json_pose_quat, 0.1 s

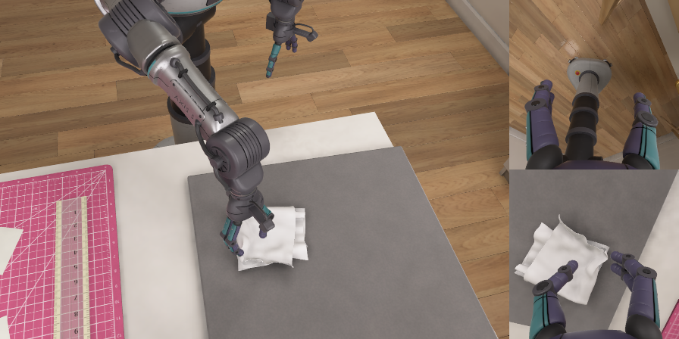R 444 -426 920, 24 -18 -95, -40 -91 7, 35, tips 0 -23 96, 8 23 97, -8 23 97. L 275 -24 902, 0 0 -100, 0 -100 0, 83, tips 0 50 96, 8 -49 97, -8 -49 97. Camera 583 -679 1510, -28 51 -82, 85 52 3
{"right": {"position": [0.444, -0.426, 0.920], "rotation": [0.063, 0.968, -0.199, 0.137], "gripper": 0.035, "thumb": [0.000, -0.023, 0.096], "index": [0.008, 0.023, 0.097], "middle": [-0.008, 0.023, 0.097]}, "left": {"position": [0.275, -0.024, 0.902], "rotation": [0.000, -1.000, 0.000, 0.000], "gripper": 0.083, "thumb": [0.000, 0.050, 0.096], "index": [0.008, -0.049, 0.097], "middle": [-0.008, -0.049, 0.097]}}

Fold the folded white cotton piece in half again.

{"right": {"position": [0.450, -0.416, 0.923], "rotation": [0.081, 0.980, -0.123, 0.137], "thumb": [0.000, -0.024, 0.096]}}
